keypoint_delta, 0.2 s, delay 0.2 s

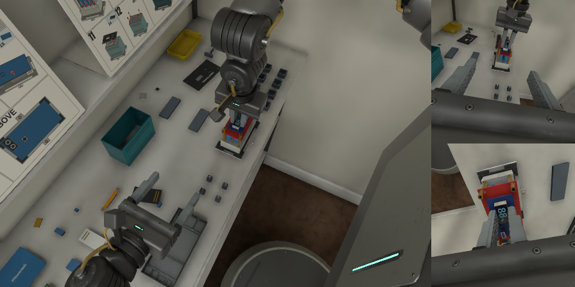R 73 631 447, 5 99 9, -89 0 45, 17. L -69 549 221, 46 20 86, 88 0 -47, 82. Base. Camera 1585, 2 86 51, 100 -2 0

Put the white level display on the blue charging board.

R500500500514501493487501507 L500500500 B500500500
